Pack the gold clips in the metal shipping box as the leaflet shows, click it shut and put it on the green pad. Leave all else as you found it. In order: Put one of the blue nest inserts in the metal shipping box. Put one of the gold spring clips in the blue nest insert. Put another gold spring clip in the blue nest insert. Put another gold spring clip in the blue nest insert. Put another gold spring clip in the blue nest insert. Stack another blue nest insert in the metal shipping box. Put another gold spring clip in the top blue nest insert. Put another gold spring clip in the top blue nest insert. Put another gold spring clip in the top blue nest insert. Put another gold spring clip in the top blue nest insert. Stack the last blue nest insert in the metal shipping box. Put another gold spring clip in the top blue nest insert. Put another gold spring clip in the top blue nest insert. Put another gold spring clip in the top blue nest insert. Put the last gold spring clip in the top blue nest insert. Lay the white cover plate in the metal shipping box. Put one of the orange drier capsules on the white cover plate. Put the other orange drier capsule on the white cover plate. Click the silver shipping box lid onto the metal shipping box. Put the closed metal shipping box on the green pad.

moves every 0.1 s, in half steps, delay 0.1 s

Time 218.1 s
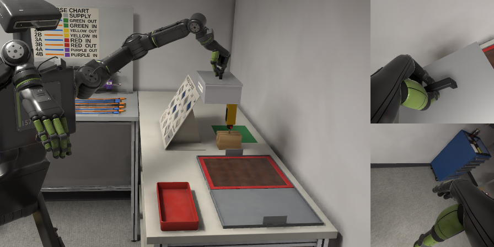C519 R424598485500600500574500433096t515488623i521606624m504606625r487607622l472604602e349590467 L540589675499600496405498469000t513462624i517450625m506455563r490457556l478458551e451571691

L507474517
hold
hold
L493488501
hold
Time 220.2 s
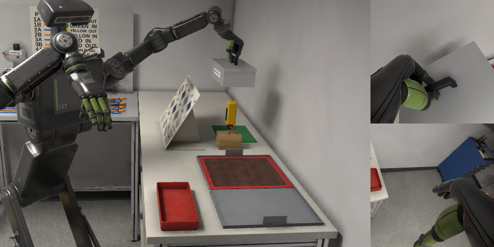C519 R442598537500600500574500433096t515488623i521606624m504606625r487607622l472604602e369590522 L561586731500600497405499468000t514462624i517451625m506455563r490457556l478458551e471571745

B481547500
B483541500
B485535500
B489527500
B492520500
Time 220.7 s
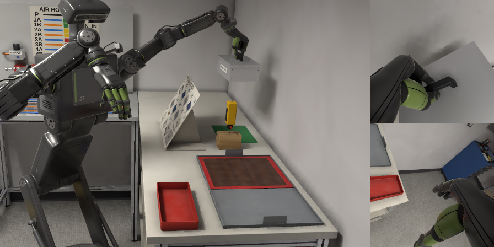C519 R451598561500600500575500433096t515488623i521606624m504606625r487607622l472604602e376591544 L569587755500600497405499468000t514462624i517451625m506455563r490457556l478458551e479570767

B496511500
hold
hold
hold
hold
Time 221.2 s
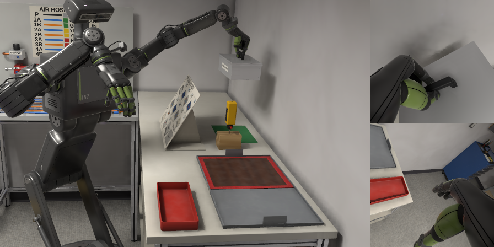C519 R452599564500600500574500433096t515488623i521606624m504606625r487607622l472604602e377591547 L570586758500600497405499468000t514462624i517451625m506455563r490457556l478458551e480570770

hold
hold
hold
hold
L491488495
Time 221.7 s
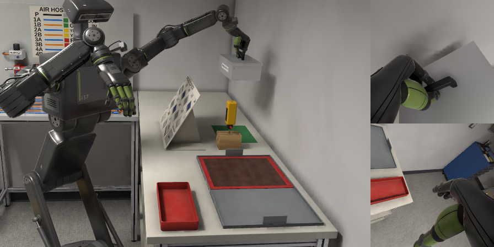C519 R453598565500600500575500433096t515488623i521606624m504606625r487607622l472604602e378590547 L570587759500600497405499468000t514462624i517451625m506455563r490457556l478458551e480571770

hold
R496498500 L496490500
hold
L495490502
hold
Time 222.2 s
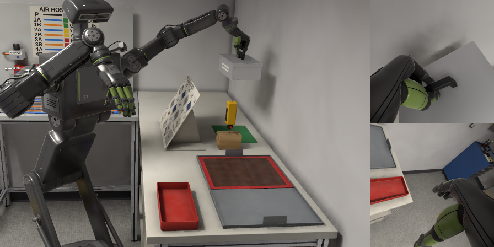C519 R452598565500600500575500433096t515488623i521606624m504606625r487607622l472604602e378590547 L571587759500600497405499468000t514462624i517451625m506455563r490457556l478458551e480571770

hold
hold
hold
hold
L494520508500504500500
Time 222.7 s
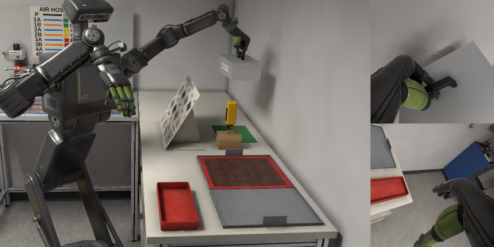C519 R452598565500600500575500433096t515488623i521606624m504606625r487607622l472604602e378590547 L570587759500600497405499468000t514462624i517451625m506455563r490457556l478458551e480571770

L494550515499510497500
L496574516499510497500e473536526
L494582515498508499500e468514522
L492592507
L494596499
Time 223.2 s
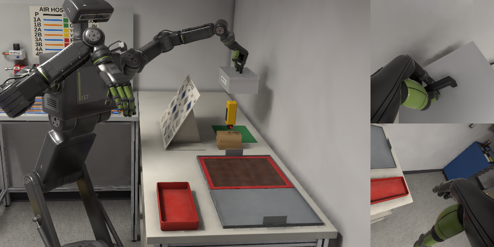C519 R452598565500600500575500433096t515488623i521606624m504606625r487607622l472604602e378590547 L570612763500600496403499475000t515462624i517451625m506455563r490457556l478458551e473577776

L496598495
L496598500501500498500
L496594500
L496584500
L496568500
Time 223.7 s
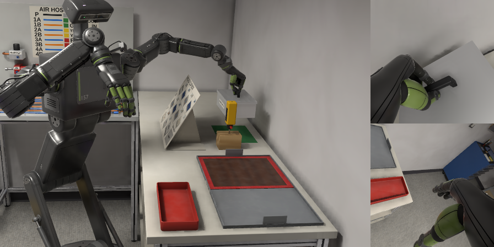C519 R452598565500600500575500433096t515488623i521606624m504606625r487607622l472604602e378590547 L570641763500600496403499475000t515462624i517451625m506455563r490457556l478458551e472579777

L496548498
L496518498
L494496499
hold
hold
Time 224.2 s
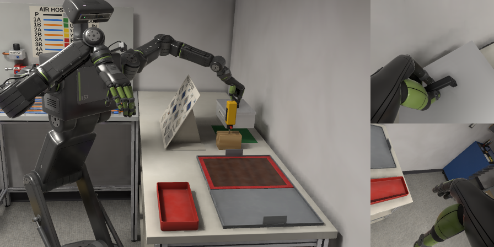C519 R452598565500600500575500433096t515488623i521606624m504606625r487607622l472604602e378590547 L570647762501600496403500475000t515462624i517451625m506455563r490457556l478458551e473580777

L497488501
hold
hold
hold
hold
L496512503499502502500
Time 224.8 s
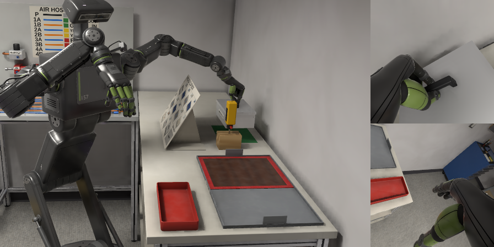C519 R452598565500600500575500433096t515488623i521606624m504606625r487607622l472604602e378590547 L570647763501600496403500475000t515462624i517451625m506455563r490457556l478458551e473580777

L499538506499504502500
L500554504499504502500
L499552502
L496540500
L496524500
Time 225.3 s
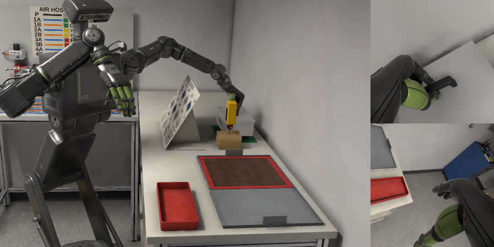C519 R453598565500600500575500433096t515488623i521606624m504606625r487607622l472604602e378590547 L571661764499600496403498477000t515462624i517451625m506455563r490457556l478458551e478583775

L496512500
L494508499
L494500499t508463480i507531481
hold
L496502500
